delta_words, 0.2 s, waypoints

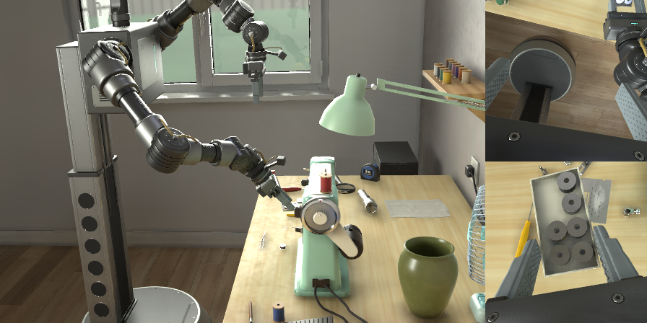R 117 708 1760, 64 76 4, 6 0 -100, 55. L 33 379 1903, 0 100 0, -13 0 -99, 110. Camera 791, -1 30 95, 100 5 0

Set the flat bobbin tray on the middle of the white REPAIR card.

R right 21 down 6 away 59 tipaway 0 close 11 L right 0
